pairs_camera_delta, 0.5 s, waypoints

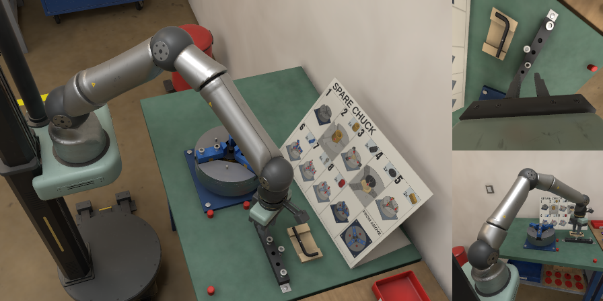R 104 192 1194, -2 63 78, -63 60 -50, 28. Base. Camera 1140, 1 -63 -78

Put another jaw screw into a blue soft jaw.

position x=+9 y=+26 z=+14 rotation rx=-0.1 ry=+2.2 rz=+2.3 | base forward=+0 left=+0 turn_left=+0.0
